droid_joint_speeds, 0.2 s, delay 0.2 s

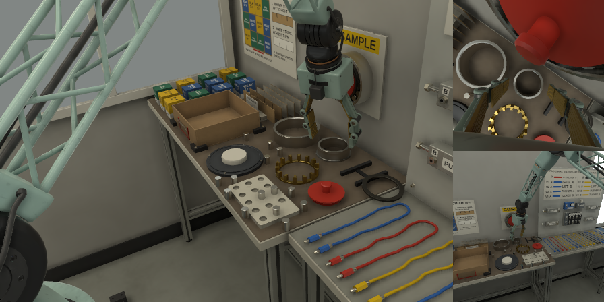R joints -28 49 94 0 23 1, 844 425 70, 21 11 -97, 46 -89 0, 112. Torso joints 153. Camera 197 -421 646, 30 81 -50, 91 -40 -11

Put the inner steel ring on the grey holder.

[0.00, 0.00, 0.00, 0.00, 0.00, 0.00, 0.36, 0.000]
